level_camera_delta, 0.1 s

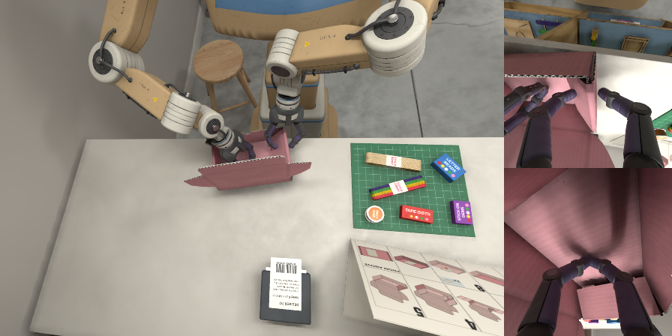R -116 755 289, 32 94 -13, 38 0 93, 0, tips 0 -3 144, 0 6 145. L -11 726 334, -11 92 -37, 99 14 5, 32, tips 0 24 145, 0 -25 145. Base. Camera 1573, -14 93 34, 99 15 0

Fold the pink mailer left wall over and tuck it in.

R500505501500500500500t500528480i500458468 L500500500500500500483t500497500i500507499 B500500500
